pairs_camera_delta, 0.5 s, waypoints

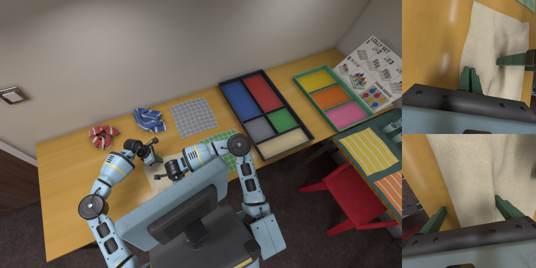R -131 254 1113, -4 46 89, -41 -82 40, 109. L -226 149 1160, 48 43 77, 35 71 -61, 3. Base. Camera 1943, 4 -46 -89

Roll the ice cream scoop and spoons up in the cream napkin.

R: position x=+4 y=+8 z=-4 rotation rx=-0.5 ry=+0.1 rz=-0.1 grip=-1 | L: position x=+0 y=+1 z=+3 rotation rx=-0.2 ry=-0.1 rz=+0.1 grip=+4 | base forward=+0 left=+0 turn_left=+0.0
